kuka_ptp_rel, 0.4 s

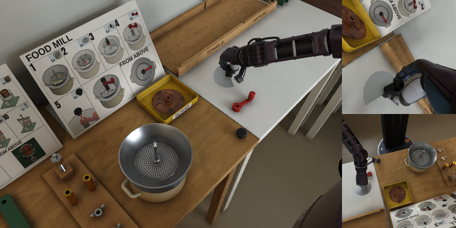R joints 72 73 -103 88 30 -36 57, 507 -469 105, 5 -32 -95, 99 -10 9, 18, tips 13 23 104, 20 54 105, 5 53 105, -8 36 47, -18 35 43. Torso joints 777. Base. Camera 189 223 804, 39 -47 -79, -77 -64 0

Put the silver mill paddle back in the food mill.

PTP_REL {A1 0.92, A2 0.43, A3 -0.39, A4 0.41, A5 0.78, A6 -0.18, A7 -0.79}
GRIP(2.9)
SET_torso({t1 32.0})
